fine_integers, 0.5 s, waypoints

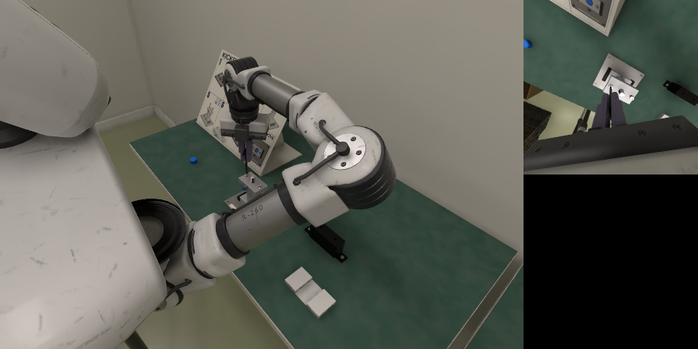R 552 223 174, 1 1 -100, 73 -68 1, 4. Base. Camera 231 -327 669, 42 62 -66, 83 -55 1
55246,22291,17389,-28810,-12524,-214,450,0,0,0

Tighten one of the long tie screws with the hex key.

55302,22302,17086,-28944,-12172,-73,50,-18,18,0
